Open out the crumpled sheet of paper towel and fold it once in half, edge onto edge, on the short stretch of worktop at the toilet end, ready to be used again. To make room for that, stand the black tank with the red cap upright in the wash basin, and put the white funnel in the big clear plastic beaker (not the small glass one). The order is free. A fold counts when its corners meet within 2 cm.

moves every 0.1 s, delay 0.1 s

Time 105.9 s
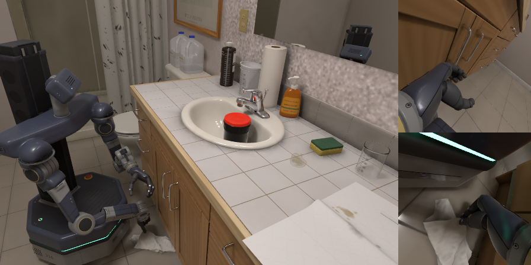C529 R435815524523596485460523589000t515541626i517554626m506545563r490542557l478542552e380737464 L442714488498547412400500502060t515491624i521416625m504416625r488415622l473413609e395745587

R495480486506511504500t501516495i502487496r500501499l500500499
R495483485505512503500t501517494i502486495m500500499
R496485485504512503500t501518494i502484494
R496486484504512503500t501516495i502486495
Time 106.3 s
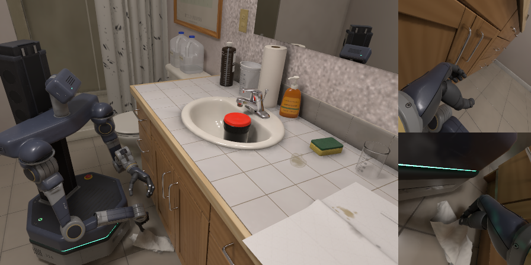C529 R433806518516598492473512596000t515542626i517554626m506545564r490543557l478542552e371740459 L442714488498547412400500502060t515491624i521416625m504416625r488415622l473413609e395745587

R495486484505513503500t500512496i500489496
R495485484505513503500t500511497i500490497m500500501r500499501l501500501
R496486485504512503500m500499502r500499502l501499502
R497489488503509502500m500499503
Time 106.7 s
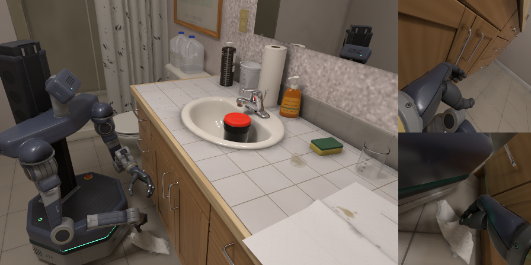C529 R430800511510599497492504600000t514542626i516555626m506545563r490543557l478542551e361743459 L442714488498547412400500502060t515491624i521416625m504416625r488415622l473413609e395745587

R497492491502506501500
R498496495501504501500r500500501
Rl500500501
R500500500
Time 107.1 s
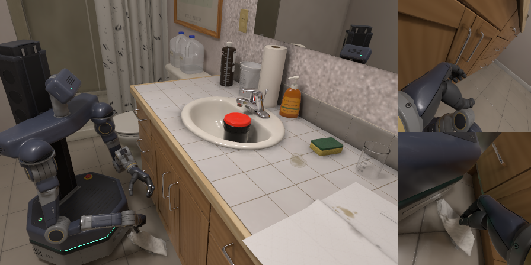C529 R429796508507600500503500600000t515542626i517554626m506544566r490542559l479541553e355744462 L442714488498547412400500502060t515491624i521416625m504416625r488415622l473413609e395745587

hold
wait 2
R500499500 L499499500
R500496500e502496497 L499497500e500497500
R500493501e501492497 L500493500e500493500
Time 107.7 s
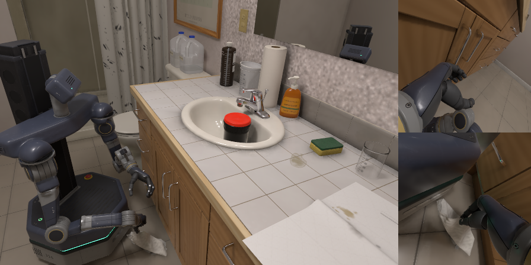C529 R429796507507600500503500600000t515542626i517554626m506544566r490542559l478541554e355744461 L442714488498547412400500502060t515491624i521416625m504416625r488415622l473413609e395745587

R500490500e501489499 L500489500e499490500
R499488500e500487501 L499487500e499487500
R500484500e500484501 L499484500e499484500
R500481500e501481500 L500481500e499481500
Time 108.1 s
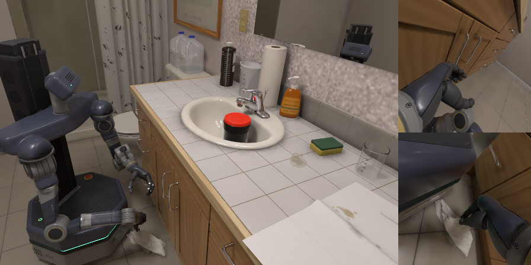C529 R429792508507600500503500600000t515542626i517554626m506544566r490542559l478541554e356740461 L442710488498547412400500502060t515491624i521416625m504416625r488415622l473413609e395740587

R500478500e501479499 L500478500e502479500
R500476500e500479500 L500476500e507478501
R499473500e500480500 L499473500e512477501
R499476500e500480500 L499476500e506478500
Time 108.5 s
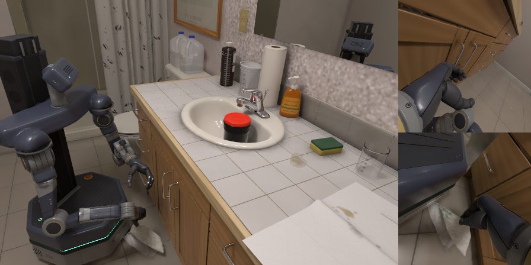C529 R430783508507600500503500600000t515542626i517554626m506544566r490542559l478541554e356731461 L442700488498547412400500502060t515491624i521416625m504416625r488415622l473413609e397731587

R500479500e501479500 L500479500e501479500
R500480500e501479500 L500480500e499480500
R500480500e501479500 L499480500e499480500
R500480500e501480500 L499480500e500480500
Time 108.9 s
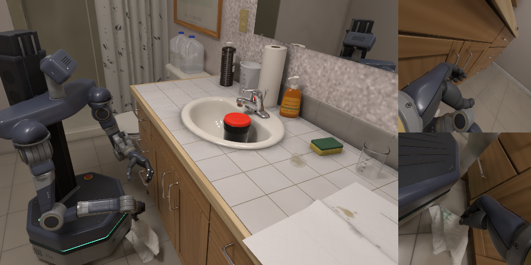C529 R429773508507600500503500600000t515542626i517554626m506544566r490542559l478541554e356722461 L442690488498547412400500502060t515491624i521416625m504416625r488415622l473413609e398722587

R500479500e501480500 L500479500e502480500
R500480500e501480500 L500479500e500480500
R500479500e501479499 L499479500e500480500
R499479500e500480499 L499480500e499480500
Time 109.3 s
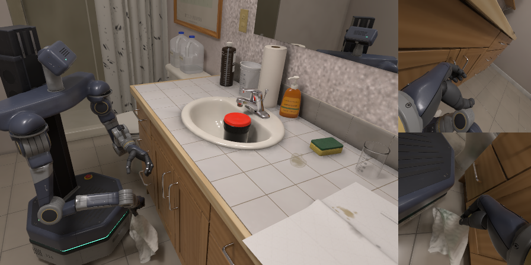C529 R430764508507600500503500600000t515542626i517554626m506544566r490542559l478541554e356713461 L442681488498547412400500502060t515491624i521416625m504416625r488415622l473413609e399713587

R499480500e500480500 L499481500e498480500
R499480501e501480500 L499479500e501480500
R500479501e501480500 L500478501e502480500
R500480500e501480500 L500480501e500480501
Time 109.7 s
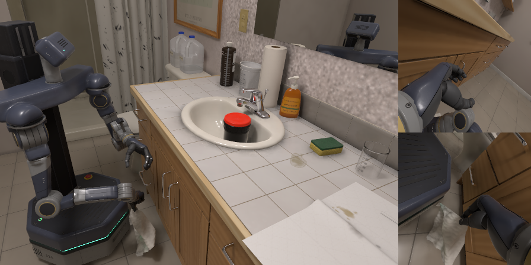C529 R429755508507600500503500600000t515542626i517554626m506544566r490542559l478541554e356704461 L442672488498547412400500502060t515491624i521416625m504416625r488415622l473413609e399704587

R500481500e501480500 L499481500e499480500
R500480500e500480500 L499480500e499480500
R499480500e500480500 L500480500e498480500
R499479500e500479500 L499479500e501479500
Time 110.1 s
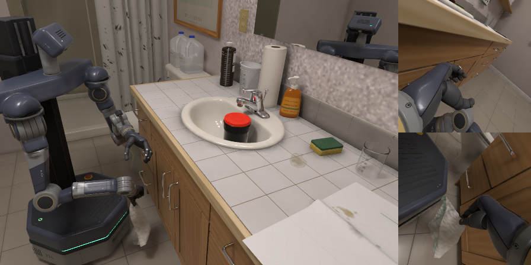C529 R430746508507600500503500600000t515542626i517554626m506544566r490542559l478541554e356695461 L442663488498547412400500502060t515491624i521416625m504416625r488415622l473413609e398695587

R500479500e501479500 L499479500e501479500
R500480500e501479500 L499479500e498480500
R499479500e501479500 L500479500e499479500
R499477500e500479500 L500478500e502479500
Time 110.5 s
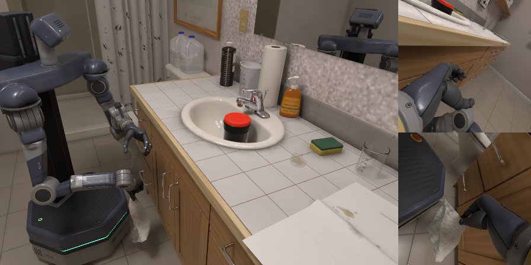C529 R430737508507600500503500600000t515542626i517554626m506544566r490542559l478541554e356686461 L442654488498547412400500502060t515491624i521416625m504416625r488415622l473413609e398686587

R500479500e501479500 L499479501e500480500
R500480500e501480499 L499479501e501480500
R499480500e501480499 L499480500e500480500
R499479500e500480500 L499480500e500480500
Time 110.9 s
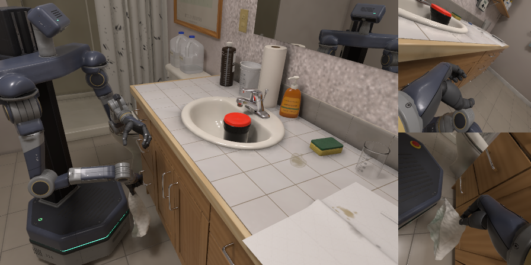C529 R429728508507600500503500600000t515542626i517554626m506544566r490542559l478541554e356677461 L442645488498547412400500502060t515491624i521416625m504416625r488415622l473413609e398677587

R500479500e501480500 L499480500e500480500
R500480501e501480500 L500479500e501480500
R499481500e501480500 L500480500e499480500
R499480500e500480500 L499480500e499480500
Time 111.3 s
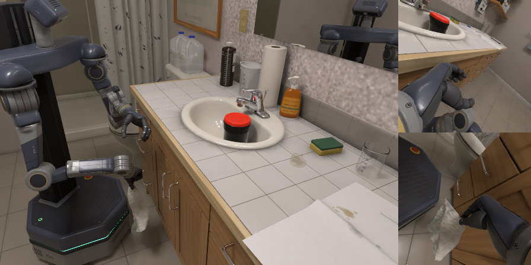C529 R430719508507600500503500600000t515542626i517554626m506544566r490542559l478541554e356668461 L442636488498547412400500502060t515491624i521416625m504416625r488415622l473413609e399668587

R499479500e501480500 L499479500e500480500
R500479500e501480500 L499478501e502479500
R500479500e501480499 L499479501e501480501
R499480500e501480499 L499481500e499480500
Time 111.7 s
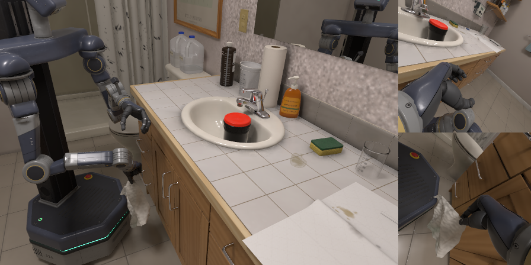C529 R429710508507600500503500600000t515542626i517554626m506544566r490542559l478541554e356659461 L442627488498547412400500502060t515491624i521416625m504416625r488415622l473413609e398659587

R499480500e501480500 L499481500e499480500
R499481500e501480500 L499481500e497480500
R500484500e501479500 L499483500e492481499
R500487500e501481500 L499487500e489484499
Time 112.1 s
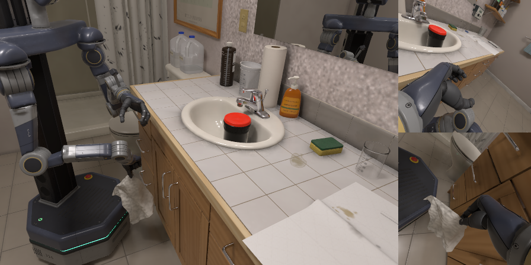C529 R429701507507600500503500600000t515542626i517554626m506544566r490542559l478541554e356650461 L442619488498547412400500502060t515491624i521416625m504416625r488415622l473413609e398650587

R499490501e501487500 L499490500e493489500
R499493501e500493500 L500493501e499493500
R499496500 L499496501e502497500
Le502499500
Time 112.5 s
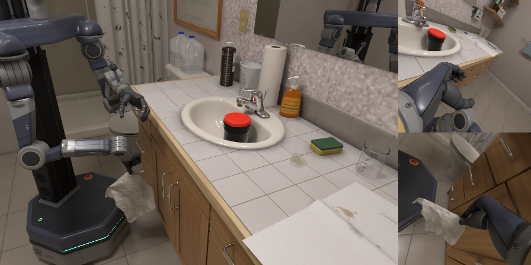C529 R429697508507600500503500600000t515542626i517554626m506544566r490542559l478541554e356644461 L442614488498547412400500502060t515491624i521416625m504416625r488415622l473413609e394645587

hold
L499499500
hold
hold
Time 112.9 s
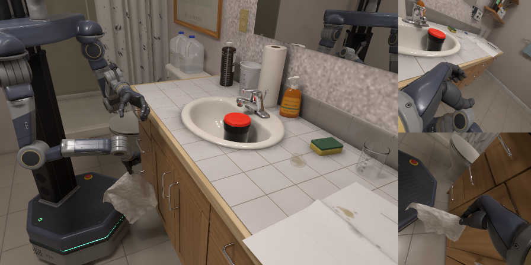C529 R429697508507600500503500600000t515542626i517554626m506544566r490542559l478541554e355644461 L442614488498547412400500502060t515491624i521416625m504416625r488415622l473413609e395645587

hold
hold
R500497500 L499497500e501498500
R500492500e501492499 L499491500e501492500
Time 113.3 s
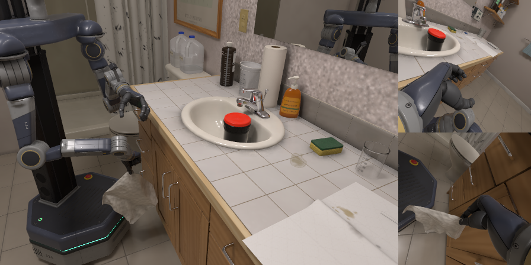C529 R429697508507600500503500600000t515542626i517554626m506544566r490542559l478541554e355644461 L442614488498547412400500502060t515491624i521416625m504416625r488415622l473413609e395645587

R499484500e501485500 L499484501e500485500
R499478500e501480500 L499478501e505479501
R499473500e501479499 L499473500e513476501
R500474500e501479499 L499474500e511477500
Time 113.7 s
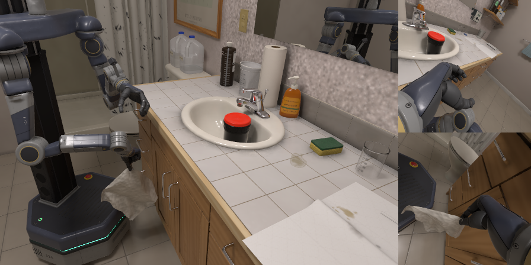C529 R429690507507600500503500600000t515542626i517554626m506544566r490542559l478541554e356638461 L442608488498547412400500502060t515491624i521416625m504416625r488415622l473413609e396639587

R500479500e501480500 L499479500e502479500
R499480501e501480500 L499480500e500480500
R499480501e501480500 L499480500e500480500
R499480500e501480499 L499480500e499480500
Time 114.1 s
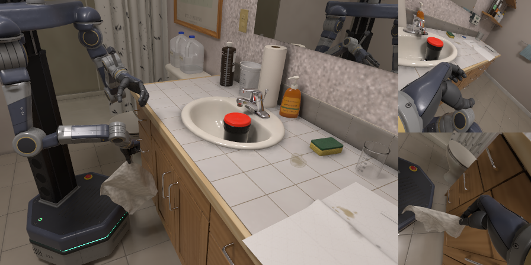C529 R430680508507600500503500600000t515542626i517554626m506544566r490542559l478541554e356629461 L442598488498547412400499502060t515491624i521416625m504416625r488415622l473413609e398629587

R499481500e501480499 L499481500e497480500
R500484500e501480500 L499485500e490482500
R499492500e501486500 L500492501e488489500
Re501495500 Le494496500
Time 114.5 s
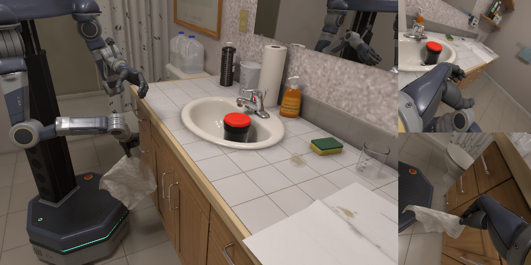C529 R430672508507600500503500600000t515542626i517554626m506544566r490542559l478541554e356620461 L442590488498547412400500502060t515491624i521416625m504416625r488415622l473413609e396621587

hold
L499499500
hold
hold
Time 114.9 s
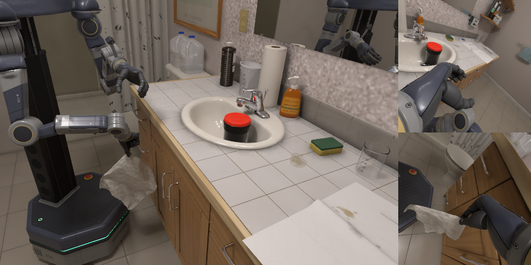C529 R429672507507600500503500600000t515542626i517554626m506544566r490542559l478541554e356619461 L442589488498547412400500502060t515491624i521416625m504416625r488415622l473413609e395620587

hold
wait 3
Li500499500
Lt500505501i499494501m500509498r500506499l500501500
Lt500512501i497486501m501526483r500523491l502516500
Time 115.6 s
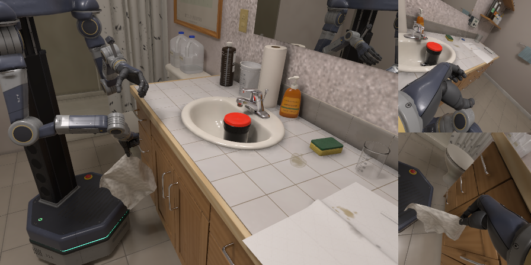C529 R429672507507600500503500600000t515542626i517554626m506544566r490542559l478541554e355619461 L442589488498547412400500502060t515491624i521416625m504416625r488415622l473413609e395620587

Lt500517500i495482499m502538461r501542469l505539488
Lt500516498i495486497m502528457r502536453l506545465
Lm501512469r502519461l504527455
Li499497499l501508468
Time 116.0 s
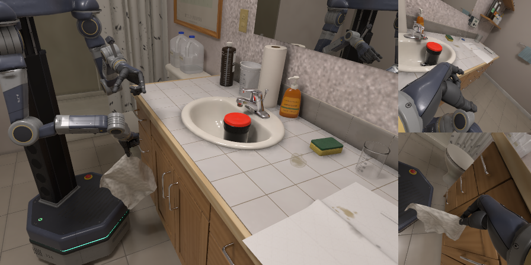C529 R429672507507600500503500600000t515542626i517554626m506544566r490542559l478541554e355619461 L442589488498547412400500502067t515508624i516397625m506454588r489457590l478454595e395620587

Lm500501495l500500487
Lr500500495l501500495
Rt501512496i501489496 L500499503500502499500t500493502i500507502r500499495l500499496
Rl501500499 L502497509500505497500t500494502l500499497
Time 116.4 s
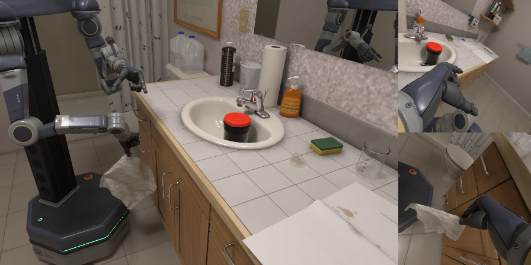C529 R429672507507600500503500600000t515542626i517554626m506544566r490542559l478541554e355619461 L442589488498547412400500502072t515512623i515394624m506457574r490461570l479462562e395620587

Rr500500499 L506495517501508495500t500493502i500507502m500500499r500499498l500500498
R500499501m500500499 L509494524501511493500t500496500i500505500m500499500r499500500l501500500
R500494500500501500500 L511493528500514492500m500500501r500500501
R500484499501504500500 L511493530500515491500t500499499i500502499m500500501
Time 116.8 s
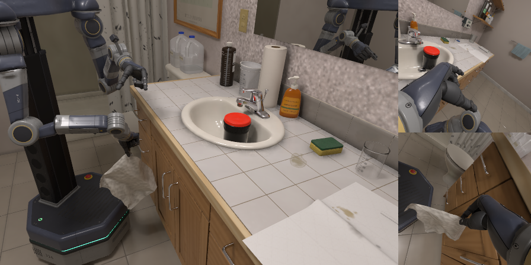C529 R429671508507600500503500600000t514542626i516555626m506544566r490542559l479540553e356619461 L445588495491548413401506514059t515504625i515403626m506456574r490460566l479461559e392619591

R501472499502508500500 L511493530500516491500t500498500e520479549
R502461498503511500500 L511492530500516491500t500495501i500506501m500500499r500500499l500500499
R502453496504513500500 L511491531500515491500t500498500i500501500l499500500
R501450496504514500500i502488496 L511491530500515492500t500497500i500504500
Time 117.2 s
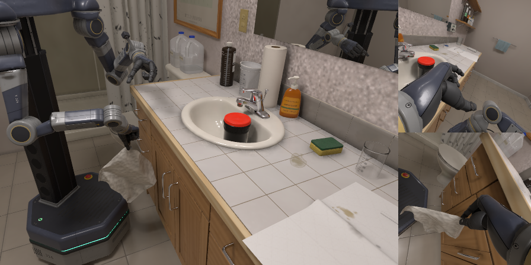C529 R430660507507600502514497599000t514542626i516555626m506544566r490542558l479540553e353620462 L450585508478551417409520536055t515501625i515407625m506456575r490460566l479461560e398611611

R502448496504515500500t502514496i503486496m500501499r500501499l500501499 L511491529500516492500t500492501i500508501m500500497r500500497l500500498
R502448497504515500500t502515495i503485495m500501498r500501498 L511491529500516491500t500501500i500497500m500500501r500500501l501500500
R502448497504514500500t502517494i503483494l500501499 L510491529500516491500t500503499m500500501r500500501
R502448496505514500500t501519493i501482493 L510491529500516491500
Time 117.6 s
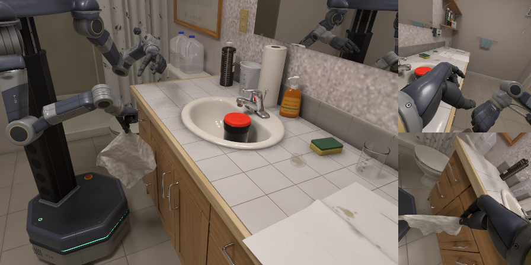C529 R432637506508599506535491593000t515542626i518554627m506545564r490543558l478541552e353620462 L455581522466556424423530556046t515496626i515412626m506456573r490460564l479461558e403603621

R502449497505514500500t501520493i501481492m500500499r500500499l500500499 L510492530500516491500
R502449499504514500500 L511493534501516491500e518482509
R502448502504513500500t503517495i503483494 L512495539502513492500e515481511
R501449506505510499500t501512496i500487495 L512499544504509493500e508483512
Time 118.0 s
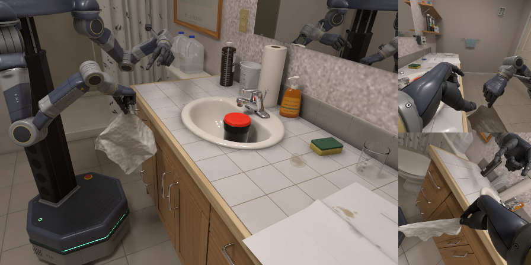C529 R433614505511599511554485583000t515543625i518555627m506545563r490543556l478542551e361617456 L459578537457561434443539573054t515500624i515406626m506456574r490460566l479461559e410597624

R501450511505508498500i500488496 L511503547505504495500e501486513
R501451515504506498500t502511497m500500501 L509506548506500497500e495488513
R501451518503504497500r500500501l501500501 L508508548507498498500e493489513
R501452519503504497500m500500502 L509509547507497499500e493489512
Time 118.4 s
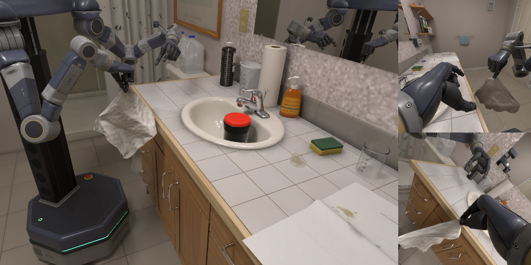C529 R434592509514598516564479574000t513542626i517553626m506545563r490543556l478541551e378609449 L464580558458569441452538579054t515501624i515406626m506456574r490460566l479461559e410591630

R500452520504503497500i501490497 L509509547507497499500e494488512
R500452519504503497500m500499501 L509509547507497499500e495487511
R501453520504503497500r500500501l500500501 L509509548507496499500e496487511
R501454521504503497500 L508509548507496498500e498486510
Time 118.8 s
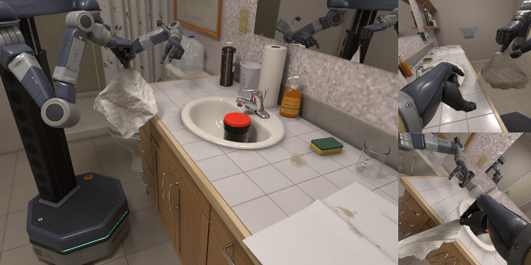C529 R435571518520596519566472569000t513542626i516553626m506545565r490543557l479541552e398593449 L469584579461575447448530580054t515501624i515406626m506456574r490460566l479461559e407586635

R502456524504502496500 L508509547507497498500e500485509
R503461530503501496500 L508508547507497499500e502484508
R504469534503499497500 L509509547507497499500e504483507
R505478537503498498500 L509509547507496498500e505482507
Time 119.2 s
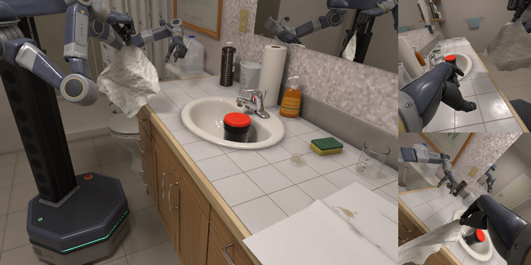C529 R436552530525594524567465566000t513542626i516553626m506544565r490543558l478541553e412576457 L472589601466581452444523580054t515501624i515406626m506456574r490460566l479461559e406580639

R506486538503497498500 L508509545507497498500e507481506
R506492540502495498500 L507507541506497499500e509482504
R507497541502495498500t503514496i502488496r500500499 L506506534506497499500e510485502
R507501541502495498500t503515495i502487495m500500499l500500499 L505504525505498499500e508487501
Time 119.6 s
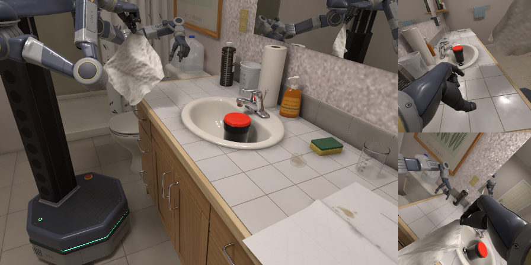C529 R439544548526592528563462568000t513542626i516553626m506544565r490543558l478541553e418568468 L476593622469586458440517578054t515501624i515406626m506456574r490460566l479461559e409572642

R507502540502494498500t503517495i502485495r499500498 L502502515
R507502540502494499500t504518494i503484494m500501498l500500499 L500501506
R506503541502494499500t503519493i503482493e501496522
R506503541502494498500t504520493
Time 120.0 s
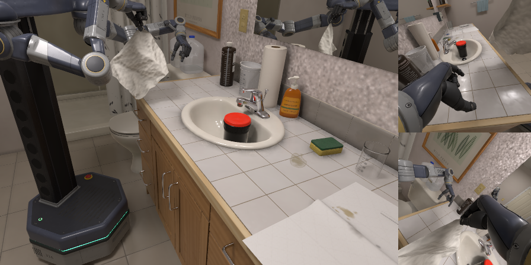C529 R443545567525591532556459572000t513543626i516554626m506545564r490543557l478541552e419567479 L478595630471587461439514578054t515501624i515406626m506456574r490460566l479461559e411568642

R507503540502495498500i503481493r500501499l500500499
R507503541502495499500
R507502541502494499500
R507502541502494498500
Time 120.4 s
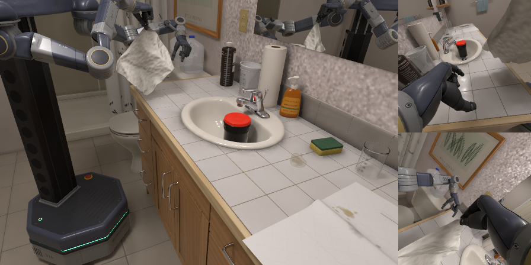C529 R446547585523590536549457576000t513542626i517553626m506545563r490543556l478541551e418565489 L478595630471587461439514578054t515501624i515406626m506456574r490460566l479461559e411568642

R507503540502494498500
R507503539502495499500
R506502534502496499500
R504501525501496499500
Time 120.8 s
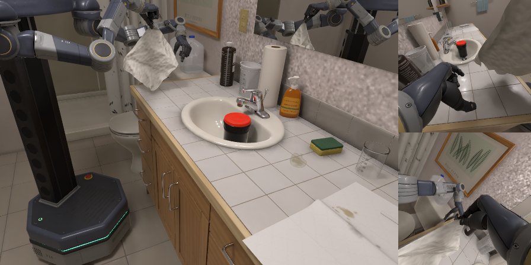C529 R449548604521589540542455579000t513542626i517553626m506545563r490543556l478541551e416561501 L478595630471587461439514578054t515501624i515406626m506456574r490460566l479461559e411568642

R502500515501497499500
R500500506t503518494i502484494
Rt503513496i502489496
Rt503512497i502490497m500499501r500500501l501500501
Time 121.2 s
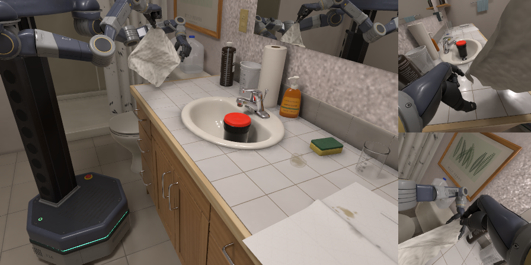C529 R450549612520589541538454580000t512542626i516553626m506545563r490543556l478541551e414559507 L478595630471587461439514578054t515501624i515406626m506456574r490460566l479461559e411568642

Rr500499501
Rm500499502r500499502
Rl501500501
R498499498 L498498499
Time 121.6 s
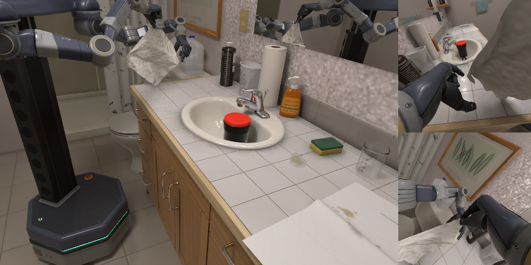C529 R451549612520589542538454580000t513542626i517553626m506545564r490542557l478541552e414559507 L478595630471587461439514578054t515501624i515406626m506456574r490460566l479461559e411568642

hold
R498499499
hold
hold
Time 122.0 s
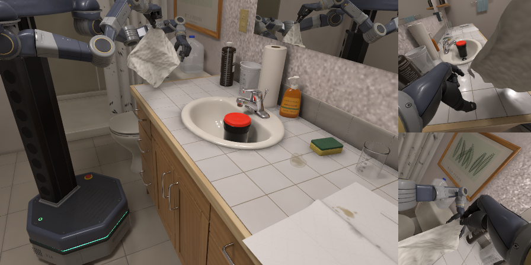C529 R450549612520589542538454580000t513542626i517553626m506545564r490542558l479541552e415559507 L478595630471587461439514578054t515501624i515406626m506456574r490460566l479461559e411568642

hold
hold
hold
hold
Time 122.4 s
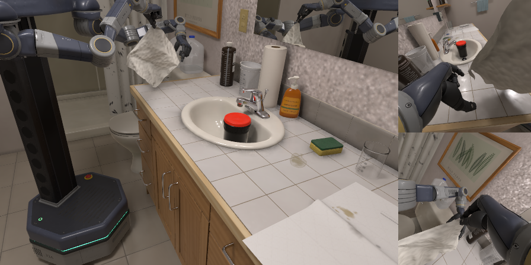C529 R450549612520589542538454580000t513542626i517553626m506545564r490542558l479541552e414559507 L478595630471587461439514578054t515501624i515406626m506456574r490460566l479461559e411568642

hold
hold
hold
hold
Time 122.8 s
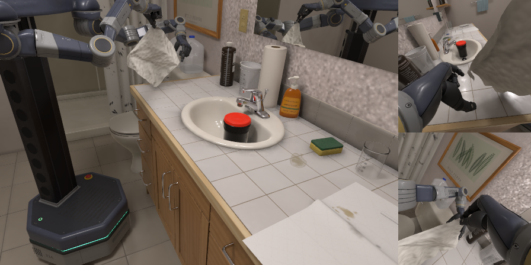C529 R450549612520589542538454580000t513542626i517553626m506545564r490542558l479541552e414559507 L478595630471587461439514578054t515501624i515406626m506456574r490460566l479461559e411568642

hold
hold
hold
hold
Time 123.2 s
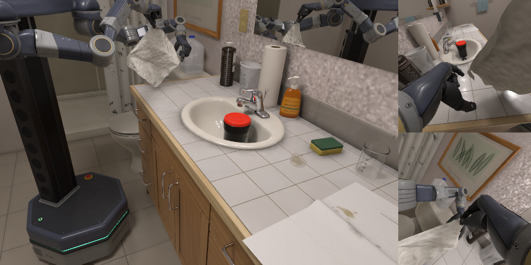C529 R450549612520589542538454580000t513542626i517553626m506545564r490542558l479541552e414559507 L478595630471587461439514578054t515501624i515406626m506456574r490460566l479461559e411568642

hold
R495504490e503505490
R492510480500499500500
R490513473500497500500
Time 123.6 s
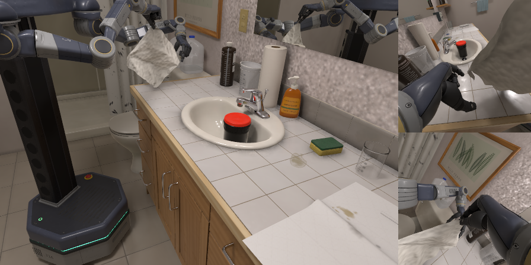C529 R449550609520589542538454580000t513542626i517553626m506545564r490542558l479541552e415560505 L478595630471587461439514578054t515501624i515406626m506456574r490460566l479461559e411568642

R488513471501497500500
R486514467501498500500t503513496 L498499499
R484514464501498499500t503514496i501488496r500500499
R483512462t503516495i502486495m500500499l500500499
